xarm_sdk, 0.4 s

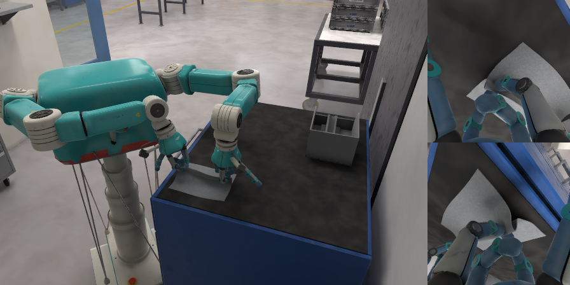R 430 164 31, 26 26 -93, -71 70 0, 0, tips 0 1 117, 97 0 107, 0 12 123, 17 0 79. L 531 261 29, -1 1 -100, 70 -71 -1, 0, tips 0 2 119, 100 0 105, 0 -11 120, 18 0 80. Camera 1213 -86 673, -76 34 -55, 41 91 0
right.set_servo_cartesian([430.1, 163.9, 31.2, -179.8, 21.8, -134.7])
right.set_gripper_position(0)
right.move_thumb(0.0, 0.7, 117.2)
right.move_index(97.4, 0.0, 106.9)
right.move_middle(0.0, 11.8, 122.8)
right.move_ring(17.2, 0.0, 79.0)
left.set_servo_cartesian([530.7, 260.8, 29.1, -179.2, -0.2, 44.7])
left.set_gripper_position(0)
left.move_thumb(0.0, 2.3, 119.4)
left.move_index(99.8, 0.0, 105.0)
left.move_middle(0.0, -10.8, 119.5)
left.move_ring(17.6, 0.0, 79.7)

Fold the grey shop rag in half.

right.set_servo_cartesian([430.4, 164.1, 67.6, -179.8, 21.8, -134.7])
right.move_thumb(0.0, 3.6, 115.5)
right.move_index(98.0, 0.0, 105.9)
right.move_middle(0.0, -3.0, 113.9)
right.move_ring(17.2, 0.0, 79.4)
left.set_servo_cartesian([530.3, 259.9, 66.4, -179.2, -0.2, 44.7])
left.move_thumb(0.0, -6.9, 112.5)
left.move_index(99.7, 0.0, 105.2)
left.move_middle(0.0, 0.2, 114.2)
left.move_ring(17.9, 0.0, 80.2)
